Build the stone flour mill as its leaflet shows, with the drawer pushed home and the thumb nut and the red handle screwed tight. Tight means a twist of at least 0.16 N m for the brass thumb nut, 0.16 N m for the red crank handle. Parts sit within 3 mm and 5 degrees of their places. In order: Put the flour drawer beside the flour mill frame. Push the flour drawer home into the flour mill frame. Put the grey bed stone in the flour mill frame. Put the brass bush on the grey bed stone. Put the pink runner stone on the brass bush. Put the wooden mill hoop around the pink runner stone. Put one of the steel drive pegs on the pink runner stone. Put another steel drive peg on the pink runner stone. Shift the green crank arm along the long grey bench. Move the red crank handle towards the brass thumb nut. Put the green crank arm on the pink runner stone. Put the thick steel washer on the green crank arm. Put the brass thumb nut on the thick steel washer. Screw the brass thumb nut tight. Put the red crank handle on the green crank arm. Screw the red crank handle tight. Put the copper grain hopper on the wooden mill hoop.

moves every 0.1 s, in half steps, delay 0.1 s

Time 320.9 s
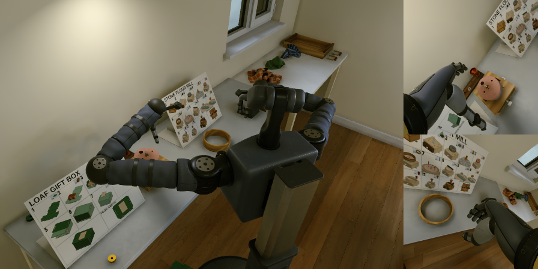C538 R567735604502600491474509596037t514520624i521573626m504571625r488572622l472574609e651693565 L460710525499600500541501409096t515528614i521379614m504378615r487378612l471382591e433684434

R432590565494530498500i500499500r500501500e405538530 L508460480501534498500
R430590564494530498500e399536523 L505480491498518499500
R431590562494528500500
R436582560496526501500
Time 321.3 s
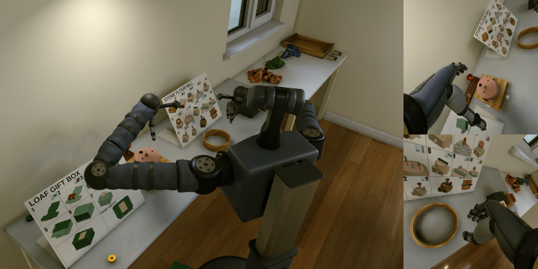C538 R554751616501599486492514599035t515522624i521572626m504571625r487572622l472575609e635699569 L461705522499600500526500403096t515528614i521379614m504378615r487378612l471382591e434683430

R446572553496524501500 L500500500501500498500
R459554538498520499500
R473536525500514500500
R485518514
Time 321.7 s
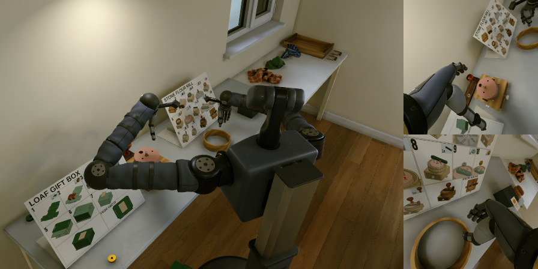C538 R544765625499598482508518598035t515522624i521572626m504572625r487573622l472575609e615706570 L461705522500600500526500403096t515528614i521379614m504378615r487378612l471382591e434683430

hold
hold
hold
hold
